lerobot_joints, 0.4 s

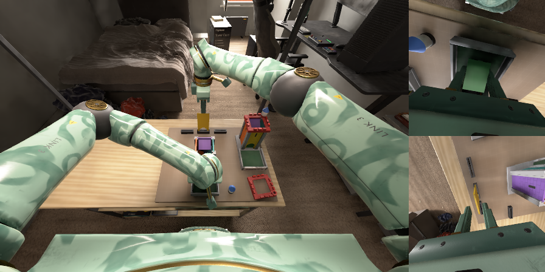R joints 93 -6 -93 40 -122 103 104, 587 3 188, 0 0 -100, -100 1 0, 26. L joints 82 8 -116 113 80 -92 144, 326 -2 44, 24 0 -97, 0 100 0, 46. Torso joints 358. Base. Head 0 53. Camera 133 0 586, 60 0 -80, 0 -100 0
{"right_j1.pos": 92.8, "right_j2.pos": -5.5, "right_j3.pos": -93.2, "right_j4.pos": 40.3, "right_j5.pos": -122.2, "right_j6.pos": 103.3, "right_j7.pos": 104.1, "right_grip.pos": 23, "left_j1.pos": 82.0, "left_j2.pos": 7.5, "left_j3.pos": -115.7, "left_j4.pos": 113.4, "left_j5.pos": 79.7, "left_j6.pos": -92.5, "left_j7.pos": 144.3, "left_grip.pos": 42, "t1.pos": 357.7, "forward.pos": 0.0, "left.pos": 0.0, "turn_left.pos": 0.0, "pan.pos": -0.1, "tilt.pos": 53.0}

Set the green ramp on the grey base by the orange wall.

{"right_j1.pos": 92.8, "right_j2.pos": -5.5, "right_j3.pos": -93.2, "right_j4.pos": 40.2, "right_j5.pos": -122.2, "right_j6.pos": 103.3, "right_j7.pos": 104.0, "right_grip.pos": 23, "left_j1.pos": 81.8, "left_j2.pos": 8.3, "left_j3.pos": -115.1, "left_j4.pos": 111.5, "left_j5.pos": 79.5, "left_j6.pos": -91.1, "left_j7.pos": 141.3, "left_grip.pos": 33, "t1.pos": 357.7, "forward.pos": 0.1, "left.pos": -0.1, "turn_left.pos": 0.0, "pan.pos": 0.1, "tilt.pos": 52.9}
